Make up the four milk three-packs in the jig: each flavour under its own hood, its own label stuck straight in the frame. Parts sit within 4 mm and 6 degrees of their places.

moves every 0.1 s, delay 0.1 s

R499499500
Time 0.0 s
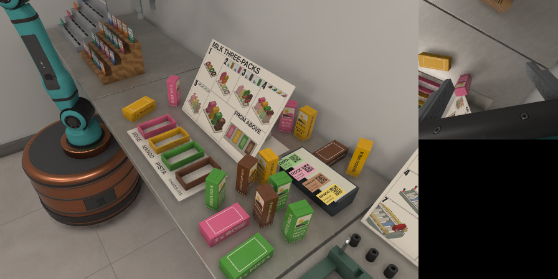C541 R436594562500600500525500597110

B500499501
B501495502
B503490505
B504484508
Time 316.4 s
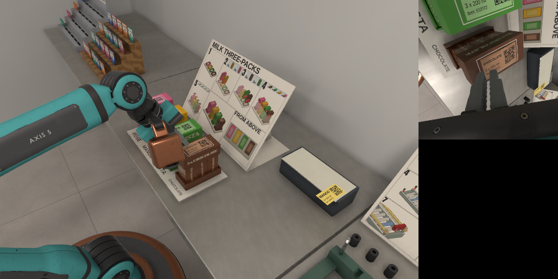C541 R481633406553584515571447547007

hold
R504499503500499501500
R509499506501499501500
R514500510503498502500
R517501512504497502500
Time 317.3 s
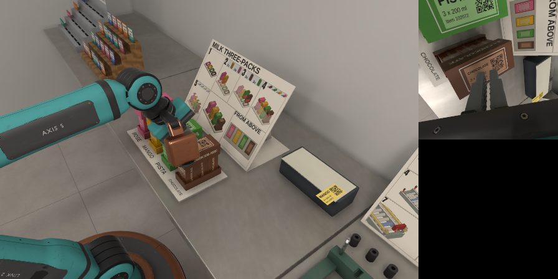C541 R488633411549585521571448547007

R518500511504497502500
R517501510503497502500
R514503509
R511505507502499501500
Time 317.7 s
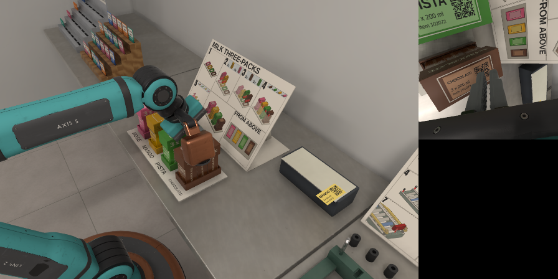C541 R495633415545585527570447548007

R508506505
R506506504
hold
R501502501
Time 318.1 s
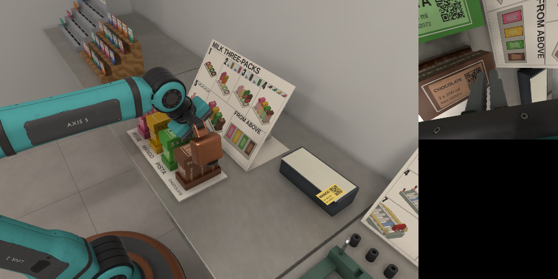C541 R498635417544585529571447547007

hold
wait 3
R499499499
hold
hold
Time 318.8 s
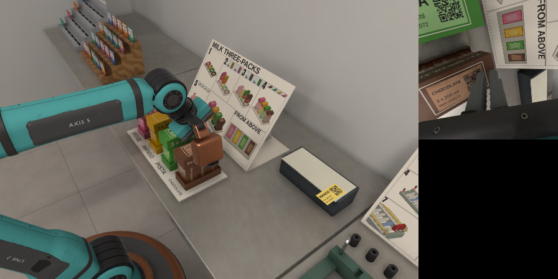C541 R498636418544585529570447547007

hold
R500499500
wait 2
R500500500
R500502500
R500503500
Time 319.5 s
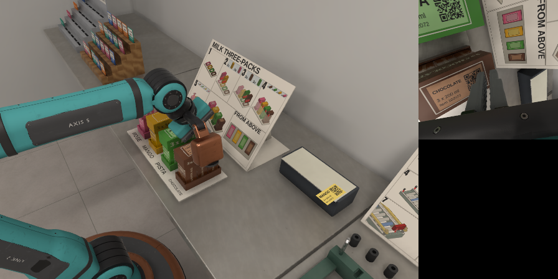C541 R498636417544585529570447547007

R500504500
R500504500
R500504500
hold
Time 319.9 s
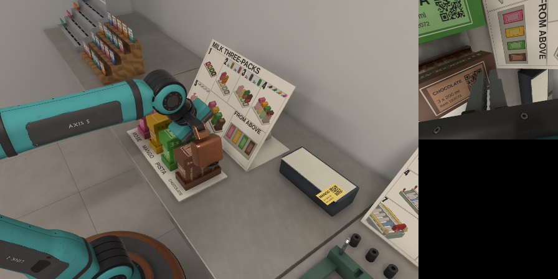C541 R498637417544585529570447547006

hold
R501503501
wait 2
R500498500
R500496500
R496494497
R490494493
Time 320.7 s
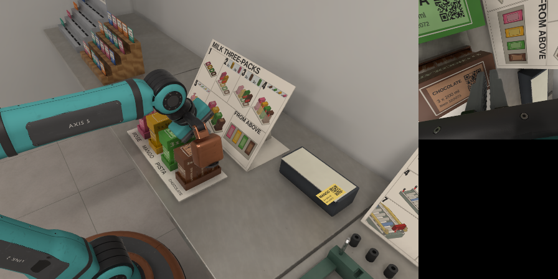C541 R498636417544585529570447547007

R485496490
R484499489
R489502493
R494503496
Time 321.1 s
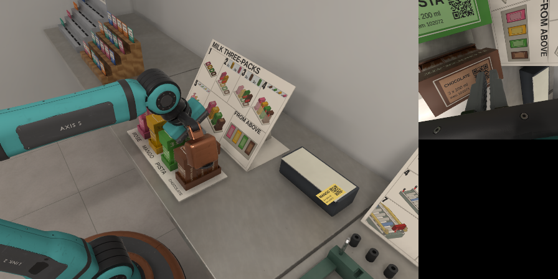C541 R494635415544585529570447547007

R498503499
hold
hold
hold
